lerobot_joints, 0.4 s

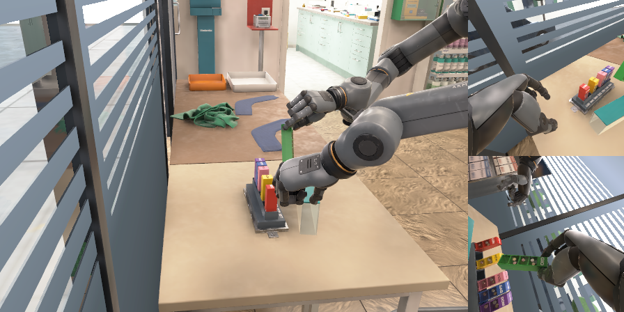R joints 28 46 -58 100 -48 -30 69, 628 -56 221, 80 -1 -60, 45 68 58, 7, tips 17 30 123, 25 62 125, 6 45 63, -14 43 56. L joints 61 69 -79 91 95 -25 26, 654 223 172, -9 -42 -90, -98 20 1, 28, tips 17 -16 123, 26 -77 125, 6 -44 75, -13 -40 66. Torso joints 757. Base. Camera 807 884 552, -4 -91 -40, -100 4 1
{"right_j1.pos": 28.3, "right_j2.pos": 46.4, "right_j3.pos": -58.1, "right_j4.pos": 99.9, "right_j5.pos": -48.0, "right_j6.pos": -29.6, "right_j7.pos": 69.3, "right_grip.pos": 7, "right_thumb_x.pos": 17.1, "right_thumb_y.pos": 30.3, "right_thumb_z.pos": 122.9, "right_index_x.pos": 24.9, "right_index_y.pos": 62.2, "right_index_z.pos": 124.5, "right_middle_x.pos": 5.6, "right_middle_y.pos": 44.7, "right_middle_z.pos": 63.5, "right_ring_x.pos": -13.5, "right_ring_y.pos": 42.6, "right_ring_z.pos": 56.4, "left_j1.pos": 60.6, "left_j2.pos": 68.8, "left_j3.pos": -79.0, "left_j4.pos": 91.4, "left_j5.pos": 94.6, "left_j6.pos": -24.8, "left_j7.pos": 26.5, "left_grip.pos": 29, "left_thumb_x.pos": 16.8, "left_thumb_y.pos": -16.0, "left_thumb_z.pos": 123.5, "left_index_x.pos": 26.2, "left_index_y.pos": -76.5, "left_index_z.pos": 125.0, "left_middle_x.pos": 5.6, "left_middle_y.pos": -43.8, "left_middle_z.pos": 74.6, "left_ring_x.pos": -13.1, "left_ring_y.pos": -40.4, "left_ring_z.pos": 66.4, "t1.pos": 757.3, "forward.pos": 0.0, "left.pos": 0.0, "turn_left.pos": 0.0}

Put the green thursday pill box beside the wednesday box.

{"right_j1.pos": 38.7, "right_j2.pos": 46.4, "right_j3.pos": -64.1, "right_j4.pos": 93.4, "right_j5.pos": -46.0, "right_j6.pos": -18.4, "right_j7.pos": 61.8, "right_grip.pos": 0, "right_thumb_x.pos": 20.7, "right_thumb_y.pos": 44.7, "right_thumb_z.pos": 118.7, "right_index_x.pos": 23.9, "right_index_y.pos": 47.3, "right_index_z.pos": 119.3, "right_middle_x.pos": 5.6, "right_middle_y.pos": 44.8, "right_middle_z.pos": 63.5, "right_ring_x.pos": -13.4, "right_ring_y.pos": 42.6, "right_ring_z.pos": 56.3, "left_j1.pos": 60.6, "left_j2.pos": 68.9, "left_j3.pos": -79.0, "left_j4.pos": 91.4, "left_j5.pos": 94.7, "left_j6.pos": -24.8, "left_j7.pos": 26.4, "left_grip.pos": 29, "left_thumb_x.pos": 16.8, "left_thumb_y.pos": -15.8, "left_thumb_z.pos": 123.5, "left_index_x.pos": 26.8, "left_index_y.pos": -76.5, "left_index_z.pos": 125.0, "left_middle_x.pos": 5.6, "left_middle_y.pos": -43.8, "left_middle_z.pos": 74.7, "left_ring_x.pos": -13.3, "left_ring_y.pos": -40.4, "left_ring_z.pos": 65.6, "t1.pos": 757.2, "forward.pos": 0.0, "left.pos": 0.0, "turn_left.pos": 0.0}
